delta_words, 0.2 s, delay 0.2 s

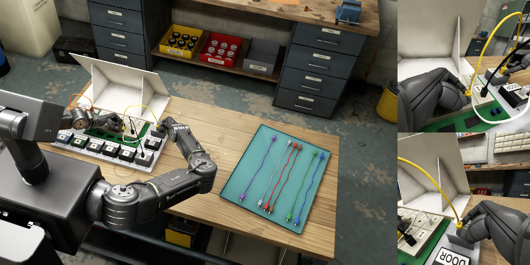R -124 1147 1059, -67 71 22, 30 -2 95, 0, tips 13 31 103, 15 47 105, 5 38 52, -8 37 47, -19 35 43. L -286 1162 1061, 70 68 -21, -29 2 -96, 0, tips 13 -31 104, 14 -49 105, 5 -38 53, -8 -36 47, -18 -35 43. Base. Camera 1214, 3 74 67, 100 -5 0

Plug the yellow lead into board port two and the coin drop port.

R down 10 near 1 tipaway 0 open 1t498519492i503480490m500500500r500500500l501500501 L up 1t505474487i504526486r500500500l500500500 B500500500
